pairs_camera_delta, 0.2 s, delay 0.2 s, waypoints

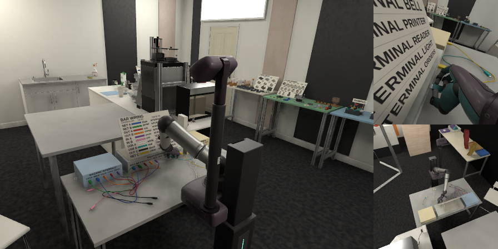R -118 251 1817, -24 72 65, 78 -25 57, 4, tips 17 34 106, 20 60 108, 6 45 63, -10 43 56, -22 42 51. Base. Camera 901, 4 -94 -34

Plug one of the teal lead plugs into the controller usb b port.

position x=-9 y=-2 z=+5 rotation rx=-0.2 ry=+4.0 rz=+1.2 grip=-4 thumb thumb_x=+4 thumb_y=+24 thumb_z=-15 index index_x=+3 index_y=-23 index_z=-17 middle middle_x=+0 middle_y=+0 middle_z=-1 ring ring_x=+0 ring_y=+0 ring_z=+0 little little_x=+0 little_y=+0 little_z=+0 | base forward=+0 left=+0 turn_left=+0.0
